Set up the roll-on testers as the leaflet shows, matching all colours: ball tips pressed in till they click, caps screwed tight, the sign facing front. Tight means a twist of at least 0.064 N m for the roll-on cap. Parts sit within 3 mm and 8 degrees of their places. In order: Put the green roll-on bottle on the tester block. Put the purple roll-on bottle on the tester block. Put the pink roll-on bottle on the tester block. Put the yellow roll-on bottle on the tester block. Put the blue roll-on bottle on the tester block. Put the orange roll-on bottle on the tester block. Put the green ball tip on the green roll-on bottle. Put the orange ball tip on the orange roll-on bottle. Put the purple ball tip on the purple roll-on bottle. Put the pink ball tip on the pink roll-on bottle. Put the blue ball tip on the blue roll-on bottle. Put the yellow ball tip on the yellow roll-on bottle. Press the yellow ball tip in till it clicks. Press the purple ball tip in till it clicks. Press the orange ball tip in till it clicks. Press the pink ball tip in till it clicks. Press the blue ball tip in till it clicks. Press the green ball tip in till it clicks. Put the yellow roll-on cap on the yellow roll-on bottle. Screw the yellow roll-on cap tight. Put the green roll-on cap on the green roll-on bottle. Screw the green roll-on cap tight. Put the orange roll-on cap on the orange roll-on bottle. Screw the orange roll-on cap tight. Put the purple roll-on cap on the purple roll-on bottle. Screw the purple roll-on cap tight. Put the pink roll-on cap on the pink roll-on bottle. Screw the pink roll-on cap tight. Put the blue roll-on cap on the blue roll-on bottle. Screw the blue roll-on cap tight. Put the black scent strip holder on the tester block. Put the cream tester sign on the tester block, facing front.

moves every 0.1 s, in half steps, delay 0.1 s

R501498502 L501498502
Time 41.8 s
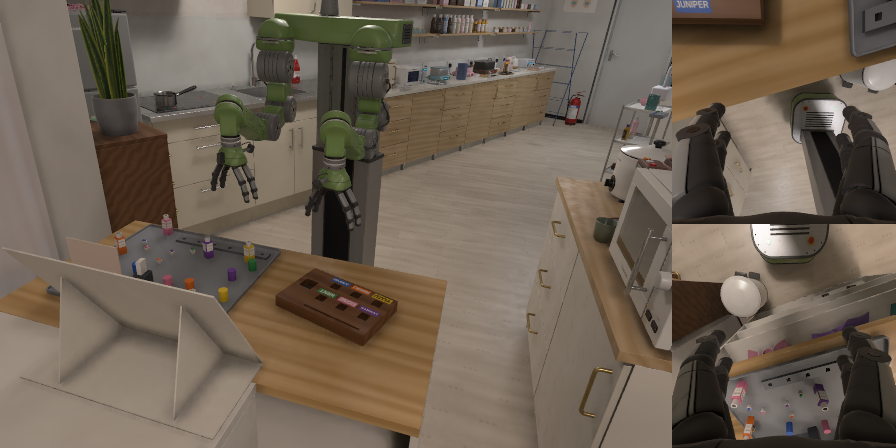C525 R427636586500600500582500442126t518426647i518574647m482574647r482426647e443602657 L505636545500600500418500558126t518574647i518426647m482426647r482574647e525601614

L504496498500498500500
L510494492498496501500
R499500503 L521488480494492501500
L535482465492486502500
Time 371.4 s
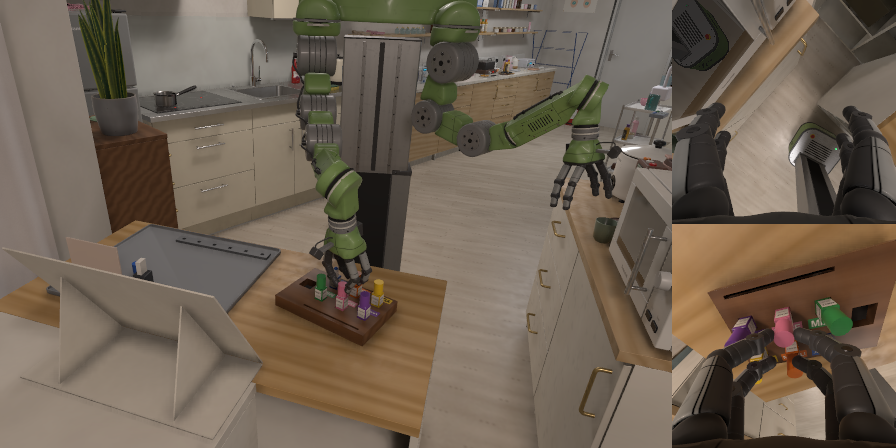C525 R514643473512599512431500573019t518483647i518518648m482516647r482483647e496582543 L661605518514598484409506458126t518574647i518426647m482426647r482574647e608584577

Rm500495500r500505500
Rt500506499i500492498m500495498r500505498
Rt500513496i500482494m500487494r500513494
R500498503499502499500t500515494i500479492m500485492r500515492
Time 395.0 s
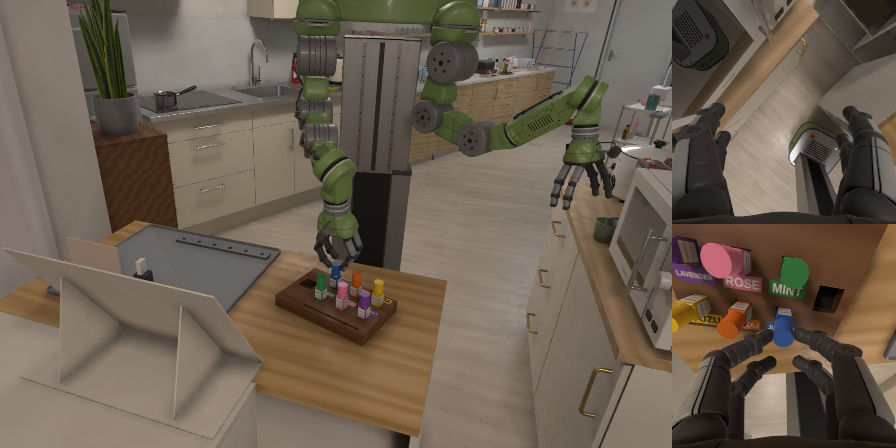C525 R509643496508598516409500542020t518482646i518518647m482517647r482483647e494587562 L661605518514598484409506458126t518574647i518426647m482426647r482574647e608584577

Ri500500499m500495500r500505500
Rt500501500i500497499m500499500r500501500
Rt500507498i500490497m500494497r500507497
R499498501500502500500t500512496i500483494m500488494r500513494
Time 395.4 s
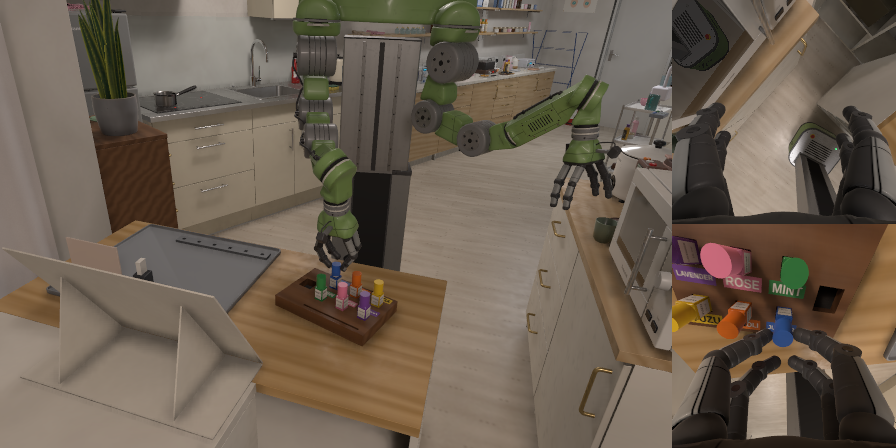C525 R509643496507598516409500542021t518481647i518518647m482512647r482488647e494587562 L661605518514598484409506458126t518574647i518426647m482426647r482574647e608584577

R501498501500516500500t500514495i500479492m500485493r500516492e499488501 Le501502499
R503498500500532500500r500511494
R504500499499554501500t500514495
R504500496499576501500r500510495
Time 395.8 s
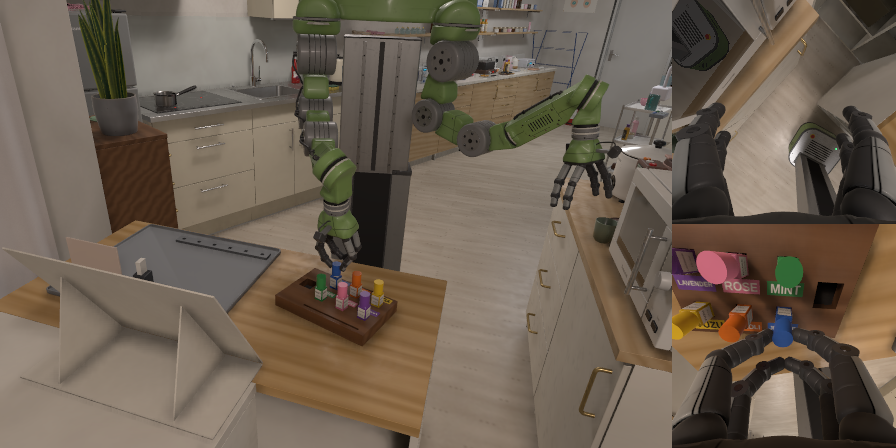C525 R510643496509598515415500552016t518483647i518515647m482506644r482495644e494585563 L661605518514598484409506459126t518574647i518426647m482426647r482574647e608584577

R506498492499594499500
R505498490499606499500
R502500487500610500500
R499500487500610500500
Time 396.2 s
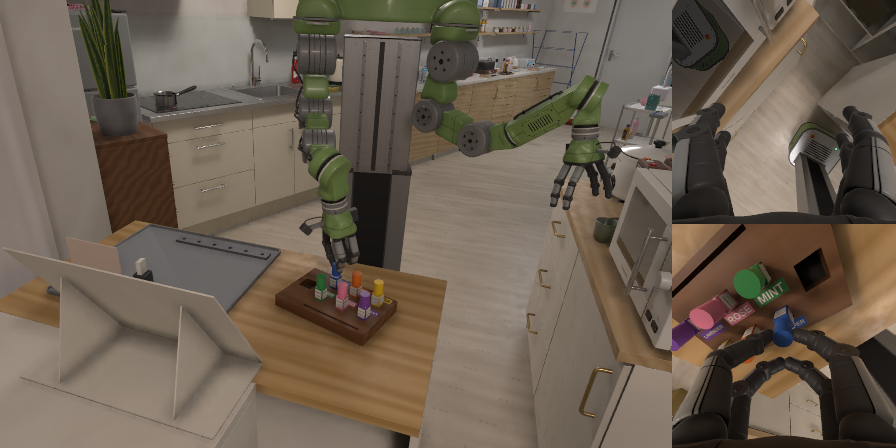C525 R512643493516599505467500594016t518483647i518516647m482506644r482495644e493592566 L661605518514598485409506458126t518574647i518426647m482426647r482574647e608584577

R498500489500612500500
R495500488500612500500
R491498490500612500500
R488498492499610501500
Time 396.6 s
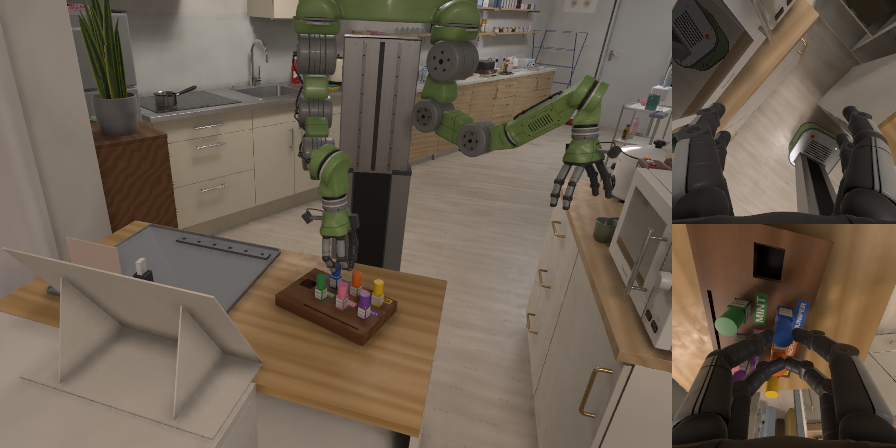C525 R511643490515599492548500588016t518483647i518516647m482506644r482495644e493599570 L661605519514598484409506458126t518574647i518426647m482426647r482574647e608584577

R486500493499610501500
R486500496499612499500
R483498499499612499500
R484498503500610500500
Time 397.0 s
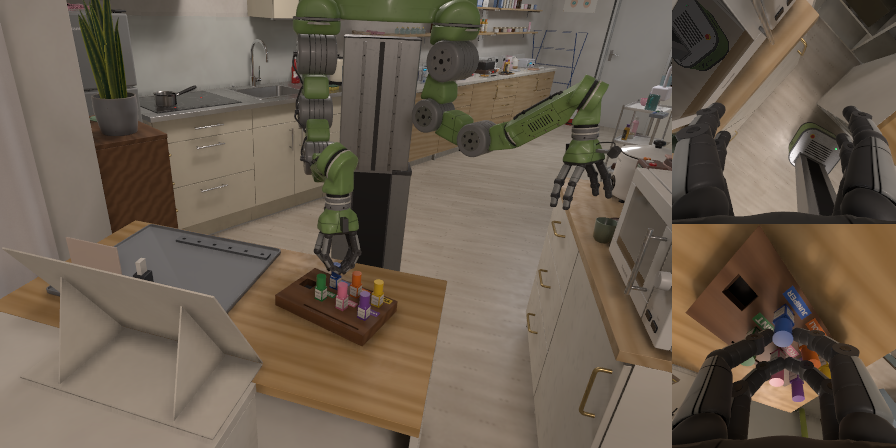C525 R509643488503598483598500522016t518483647i518516647m482506644r482495644e494602572 L661605518514598484409506458126t518574647i518426647m482426647r482574647e608584577

R486500505500610500500
R485500508500612500500
R488498511500612500500
R489498512501610501500
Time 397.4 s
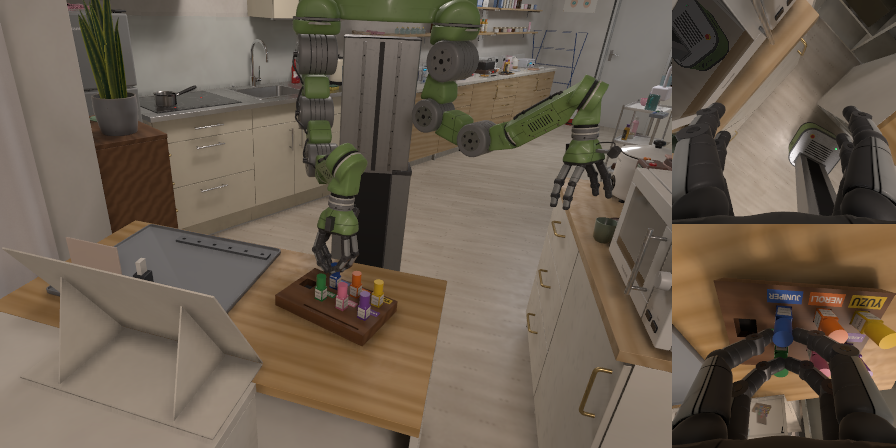C525 R505643488490598486581500442016t518483647i518516647m482506644r482495644e496603570 L661605518514598484409506458126t518574647i518426647m482426647r482574647e608584577

R491498514500610500500
R493500517500612500500
R497500518500612500500
R500498516500608500500
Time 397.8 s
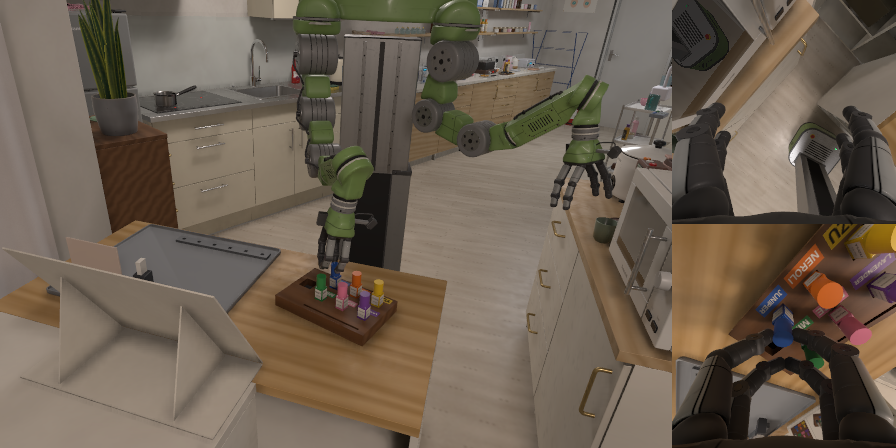C525 R503644492482598499510500401016t518483647i518516647m482506644r482495644e497602565 L661605518514598484409506458126t518574647i518426647m482426647r482574647e608584577

R501498513500590500500
R501498510500568500500
R501498507500538500500
Rt500512496i500483493m500492497r500508497
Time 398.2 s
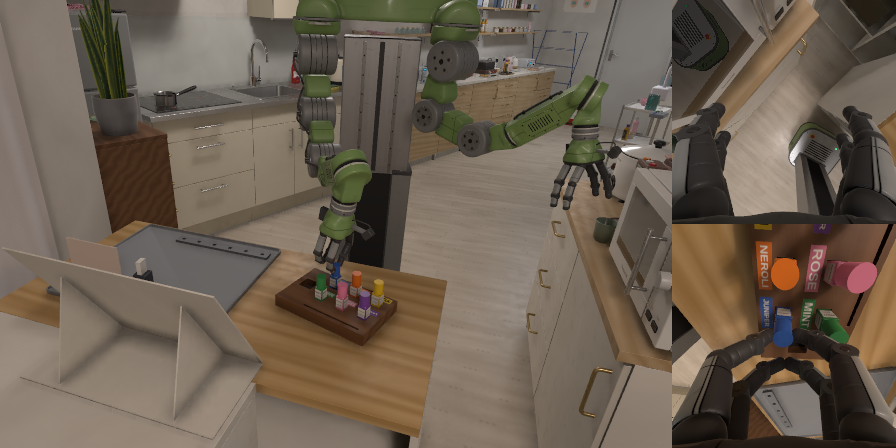C525 R504644494485598510445500417016t518483647i518516647m482506644r482495644e498600562 L661605518514598484409506458126t518574647i518426647m482426647r482574647e608584577

Rt500508497i500488495m500498499r500502499
Rt500506498i500490497m500499500r500501500
Rt500505499i500493498m500499500r500501500
R497500503500496500500t500502500i500497500m500499500r500501500
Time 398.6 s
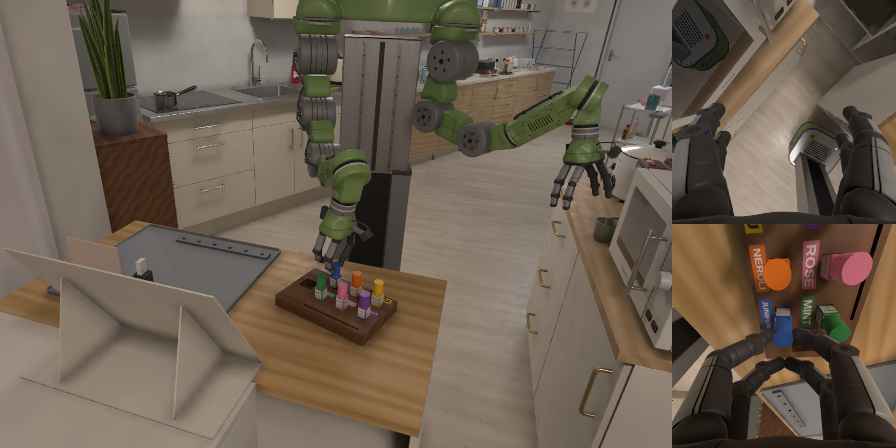C525 R504643495486598511441500420017t518482647i518516647m482507644r482494644e498600561 L661605519514598484409506458126t518574647i518426647m482426647r482574647e608584577

R497500503500492500500t500500499i500500499m500500499r500500499
R499498501500492500500t500499499i500501499m500501499r500499499
R497498500500490500500t500498500i500501500m500502500r500498500
R496496498500478500500t500498500i500502500m500502500r500498500
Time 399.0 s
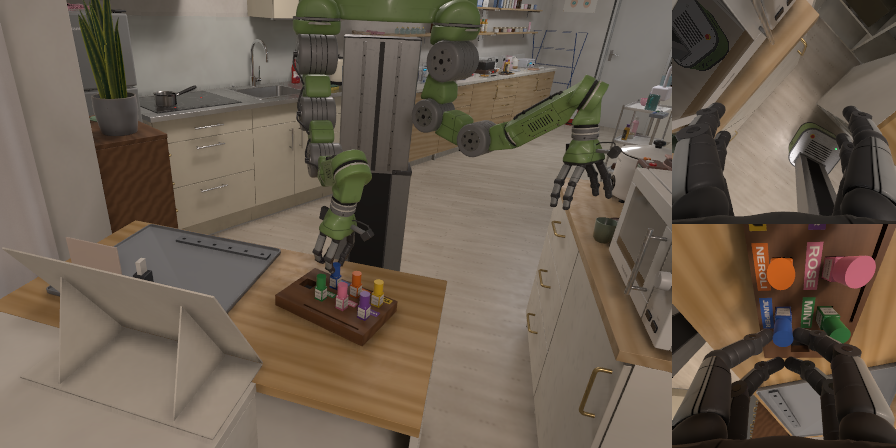C525 R504644494485598510445500417021t518481647i518518647m482508644r482493644e498600561 L661605518514598484409506458126t518574647i518426647m482426647r482574647e608584577

R496494498500464500500t500495500i500505500m500508501r500492501
R496490496499444499500t500495500i500506500m500512502r500487502
R496488493499426499500t500498500m500512502r500488502
R496494493500410500500i500502500r500491502
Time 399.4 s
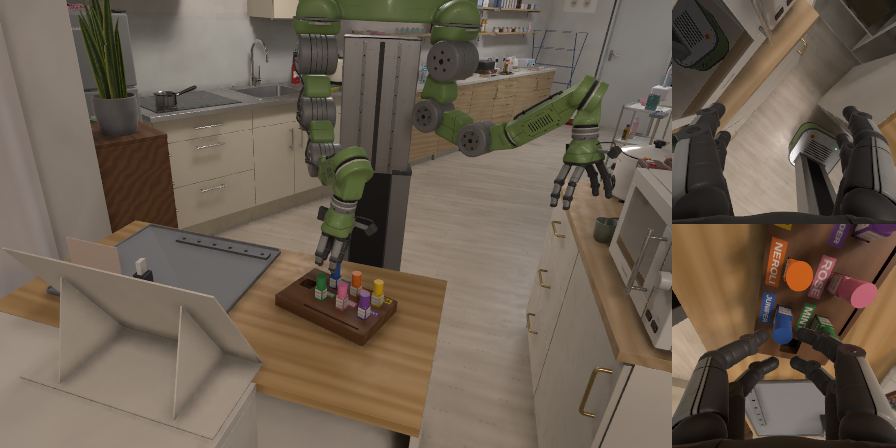C525 R504642493483598504476500403031t518476647i518523647m482517645r482484645e498600563 L661605518514598485409506458126t518574647i518426647m482426647r482574647e608584577

R499498490500400500500r500495501
R502498487500396500500m500502501
R504498489500394500500
R506500492500394500500
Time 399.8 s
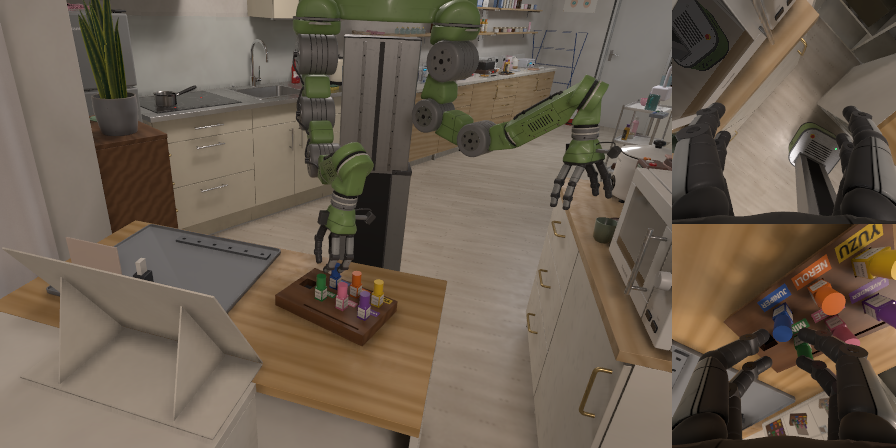C525 R504642490484598492550501413031t518476647i518524647m482523646r482477647e497602566 L661605519514598485409506458126t518574647i518426647m482426647r482574647e608584577

R507498493500396500500m500501500
R509498495500396500500
R511500498500396500500
R511500501499394499500
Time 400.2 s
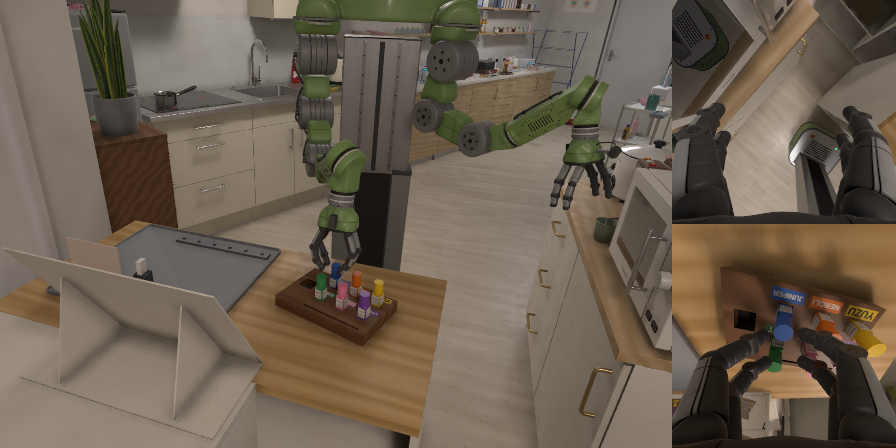C525 R507642488494598483597501475031t518476647i518524647m482524647r482477647e496603570 L661605518514598485409506458126t518574647i518426647m482426647r482574647e608584577

R511500504501394499500
R511498506500396500500
R511498509500394500500
R509498510500394500500
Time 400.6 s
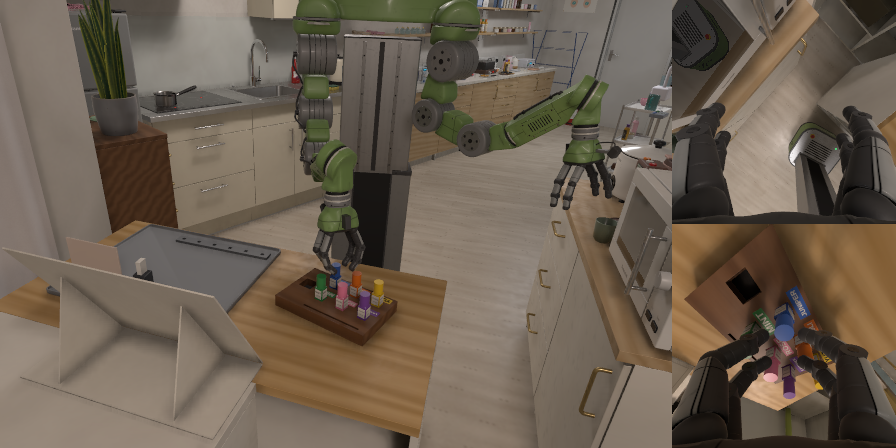C525 R510642488508599485585501553031t518476647i518524647m482524647r482477647e494602571 L661605518514598485409506458126t518574647i518426647m482426647r482574647e608584577

R508498512500396500500
R505498514500396500500
R502498514501394499500
R499498514501394499500
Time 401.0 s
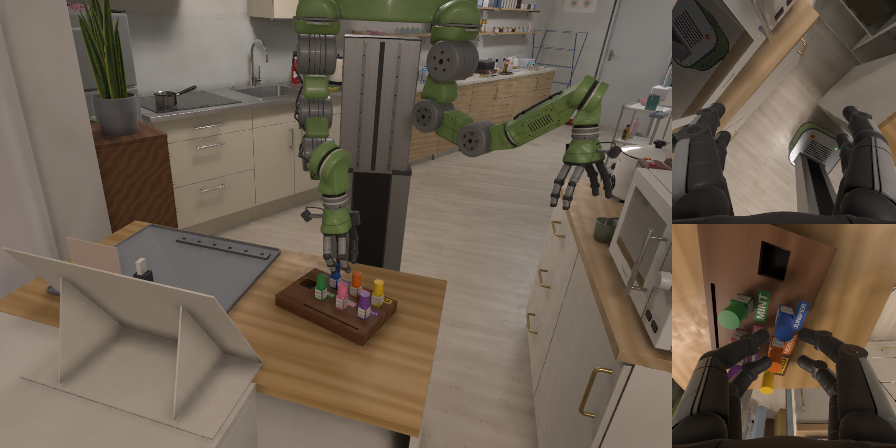C525 R512642491516599496521501598031t518476647i518524647m482524647r482477647e493598569 L661605518514598484409506458126t518574647i518426647m482426647r482574647e608584577

R496498517500394500500
R493498517500394500500
R492500515500394500500
R489502512500394500500
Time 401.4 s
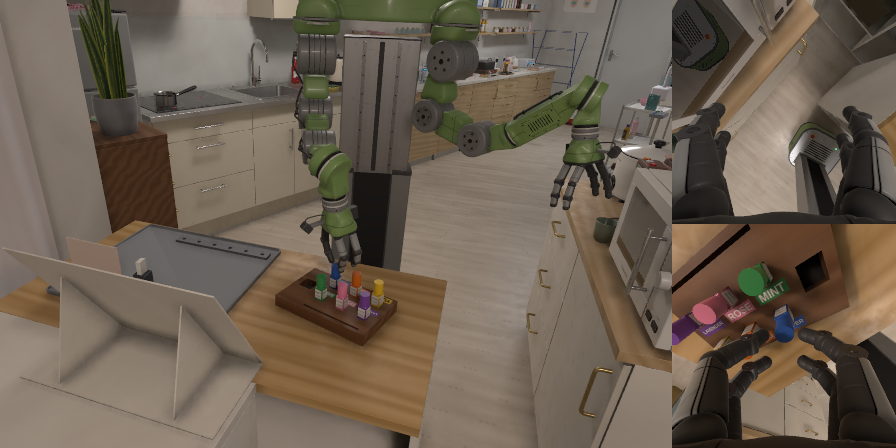C525 R511642494514599510445500583031t518476647i518524647m482524647r482477647e493592565 L661605518514598484409506458126t518574647i518426647m482426647r482574647e608584577

R488504511500398500500
R488506508500416500500
R491506505500438500500
R496502504500466500500
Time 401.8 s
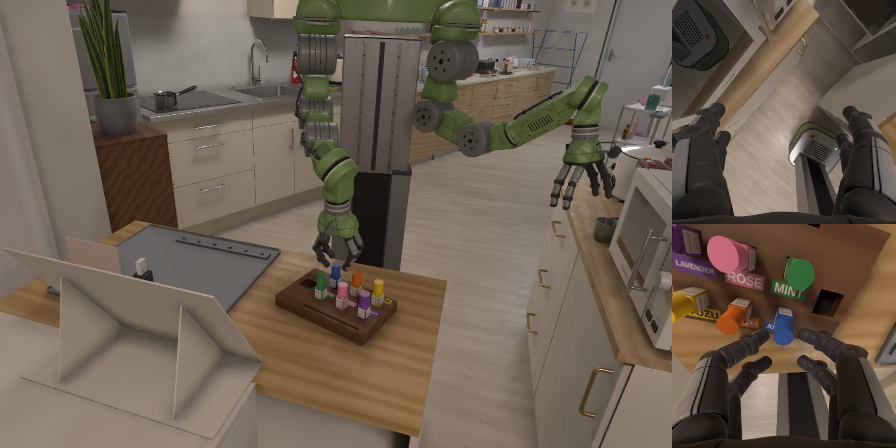C525 R509643496505598517404500529031t518476647i518524647m482524647r482477647e494586562 L661605518514598484409506458126t518574647i518426647m482426647r482574647e608584577

R497500503
hold
hold
Rt500504500i500496500m500497500r500503500
Rt500506500i500494500m500495500r500505500
